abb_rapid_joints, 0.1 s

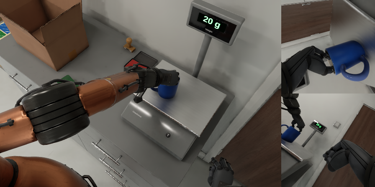R joints 27 49 -28 116 -63 -95 19, 472 -333 1035, 71 41 -58, 61 6 79, 0, tips 18 37 68, 15 40 105, 5 36 63, -8 33 56. L joints -55 77 -55 89 -28 -25 -1, 652 -53 1048, 68 34 -64, -45 89 0, 15, tips 13 -21 104, 12 -59 105, 5 -38 53, -8 -36 47. Torso joints 230. Camera 174 -274 1705, 44 33 -83, 61 -79 1
T_ROB_R: MoveAbsJ [26.7,49.1,-28.2,115.7,-63.3,-94.8,19.0], vmax, fine, tool0;
T_ROB_R: g_MoveTo 0.0;
T_ROB_R: Set_thumb [17.7,36.8,67.6];
T_ROB_R: Set_index [14.6,40.2,104.6];
T_ROB_R: Set_middle [5.4,36.5,62.5];
T_ROB_R: Set_ring [-8.4,33.3,56.0];
T_ROB_L: MoveAbsJ [-54.8,77.2,-55.4,88.6,-28.2,-24.7,-1.3], vmax, fine, tool0;
T_ROB_L: g_MoveTo 15.0;
T_ROB_L: Set_thumb [12.7,-20.7,104.3];
T_ROB_L: Set_index [12.5,-58.6,105.3];
T_ROB_L: Set_middle [5.4,-38.0,52.7];
T_ROB_L: Set_ring [-8.3,-35.8,46.5];
Set_torso [230.4];

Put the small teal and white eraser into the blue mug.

T_ROB_R: Set_thumb [18.1,37.3,68.3];
T_ROB_R: Set_index [14.6,39.7,104.8];
T_ROB_R: Set_middle [5.4,36.2,62.6];
T_ROB_R: Set_ring [-8.4,33.1,56.4];
T_ROB_L: g_MoveTo 15.5;
T_ROB_L: Set_thumb [12.8,-19.2,104.4];
T_ROB_L: Set_index [12.5,-58.9,105.3];
T_ROB_L: Set_middle [5.5,-36.0,58.7];
T_ROB_L: Set_ring [-8.3,-34.8,50.5];
